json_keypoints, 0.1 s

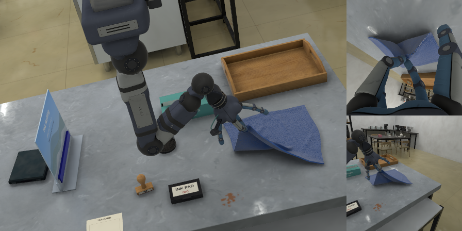R 305 33 143, 44 5 -90, -7 100 2, 0, tips 0 -5 147, 92 0 145, 1 9 146, -90 0 145. Base. Camera 119 -1269 1320, -2 78 -63, 98 -12 -18
{"arm": {"points": [252.0, 27.4, 251.2, 305.3, 23.5, 143.2, 303.8, 43.4, 143.6], "thumb": [0.0, -5.1, 146.5], "index": [91.8, 0.0, 144.6], "middle": [0.8, 8.9, 146.0], "ring": [-90.0, 0.0, 145.1]}, "base": [0.0, 0.0, 0.000]}

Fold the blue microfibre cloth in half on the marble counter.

{"arm": {"points": [252.1, 27.3, 251.1, 305.3, 23.2, 143.2, 303.8, 43.6, 143.6], "thumb": [0.0, 26.8, 119.8], "index": [90.2, 0.0, 144.7], "middle": [-0.1, -33.7, 106.8], "ring": [-90.5, 0.0, 144.7]}, "base": [-0.1, -0.2, 0.000]}
